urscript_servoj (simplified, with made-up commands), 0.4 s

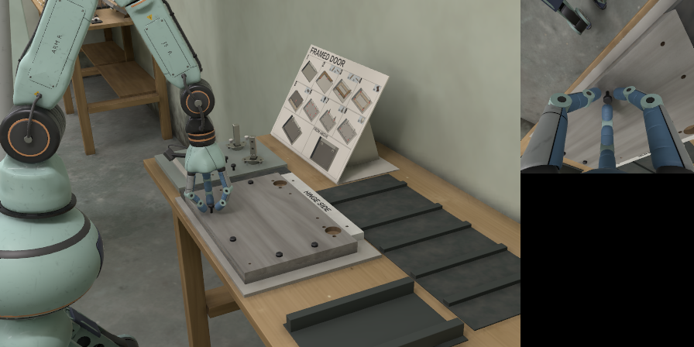R joints 14 13 135 1 22 -30, 307 -90 43, 2 -4 -100, 97 26 1, 22, tips 0 -19 146, 16 10 147, -17 10 146. Torso joints 255. Base. Camera -71 -1340 699, 34 84 -41, 92 -40 -5
servoj([0.2452, 0.2255, 2.3622, 0.0162, 0.3783, -0.5167])
rq_move(215)
set_thumb([0.000, -0.019, 0.146])
set_index([0.016, 0.010, 0.147])
set_middle([-0.017, 0.010, 0.146])
set_torso([0.255])
set_base([0.000, 0.000, 0.0000])

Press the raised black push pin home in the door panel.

servoj([0.2542, 0.2151, 2.3571, 0.0488, 0.3994, -0.5554])
rq_move(214)
set_thumb([0.000, -0.018, 0.146])
set_base([0.000, 0.000, -0.0001])
